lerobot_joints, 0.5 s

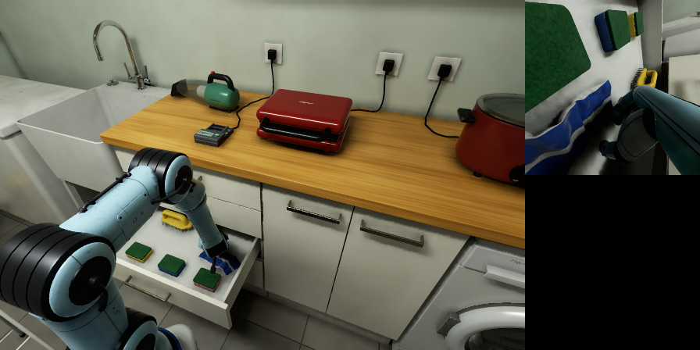R joints 40 2 82 83 -48 -35 -52, 709 -294 25, 36 -57 -74, 70 69 -19, 41, tips 18 26 148, 25 84 149, 5 86 149, -15 86 144, -33 88 130. Camera -63 -197 1000, 73 -29 -62, -38 -92 -2
{"j1.pos": 40.2, "j2.pos": 2.1, "j3.pos": 81.7, "j4.pos": 82.9, "j5.pos": -47.6, "j6.pos": -35.3, "j7.pos": -51.7, "grip.pos": 36, "thumb_x.pos": 17.9, "thumb_y.pos": 25.9, "thumb_z.pos": 148.0, "index_x.pos": 24.7, "index_y.pos": 84.0, "index_z.pos": 148.7, "middle_x.pos": 4.8, "middle_y.pos": 85.6, "middle_z.pos": 148.8, "ring_x.pos": -14.7, "ring_y.pos": 86.0, "ring_z.pos": 144.4, "little_x.pos": -32.9, "little_y.pos": 88.3, "little_z.pos": 129.9}

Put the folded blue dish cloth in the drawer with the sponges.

{"j1.pos": 38.4, "j2.pos": 4.1, "j3.pos": 79.9, "j4.pos": 82.9, "j5.pos": -52.6, "j6.pos": -35.9, "j7.pos": -50.2, "grip.pos": 38, "thumb_x.pos": 18.2, "thumb_y.pos": 26.2, "thumb_z.pos": 148.3, "index_x.pos": 25.7, "index_y.pos": 89.4, "index_z.pos": 149.7, "middle_x.pos": 4.8, "middle_y.pos": 85.6, "middle_z.pos": 148.7, "ring_x.pos": -14.7, "ring_y.pos": 86.0, "ring_z.pos": 144.4, "little_x.pos": -32.8, "little_y.pos": 88.2, "little_z.pos": 129.8}
